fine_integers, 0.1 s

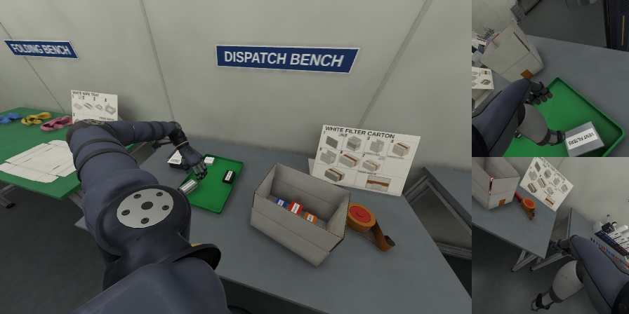R 360 -398 1128, 0 0 -100, 87 50 0, 96, tips 15 -12 123, 21 105 124, 4 106 125, -12 106 121, -28 104 102. L 254 596 886, -7 -7 -99, -29 96 -5, 68, tips 15 -6 124, 21 -88 126, 4 -88 125, -12 -89 122, -28 -91 109. Base. Head 53 39. Camera 102 68 1414, 47 61 -63, 79 -61 0
36042,-39771,112757,-15719,-27187,5,9600,1479,-1191,12282,2069,10529,12435,369,10649,12547,-1228,10649,12129,-2794,10418,10232,25448,59622,88554,4436,-30278,942,6781,1485,-550,12448,2087,-8848,12570,427,-8815,12503,-1244,-8894,12159,-2763,-9050,10879,0,0,0,9184,6861

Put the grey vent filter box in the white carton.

36060,-39777,112744,-15715,-27183,18,9600,1483,-1206,12278,2063,10551,12447,373,10646,12551,-1223,10665,12125,-2788,10434,10226,23923,63353,86042,3787,-30185,250,6781,1491,-553,12449,2084,-8866,12569,431,-8833,12505,-1241,-8912,12159,-2706,-9107,10850,9,0,2,9170,6862
